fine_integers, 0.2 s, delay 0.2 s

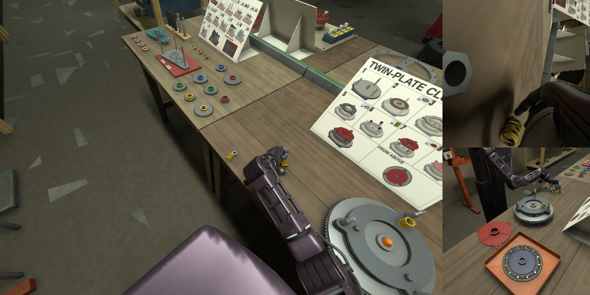R 480 162 864, 57 -49 -66, 65 76 0, 33, tips 12 8 104, 13 70 105, 5 36 62, -9 34 55, -18 33 50. Base. Head 50 55. Camera 97 56 1430, 37 44 -82, 77 -64 0
47968,16150,86382,7985,21742,-3662,3261,1240,823,10416,1273,7040,10511,526,3648,6224,-851,3375,5525,-1789,3261,5014,0,0,0,8721,9585

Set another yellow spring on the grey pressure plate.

47781,15992,87127,5258,22809,-2320,3242,1249,749,10428,1278,7021,10512,528,3649,6234,-853,3366,5524,-1735,3267,4954,-2,-7,-1,8717,9584
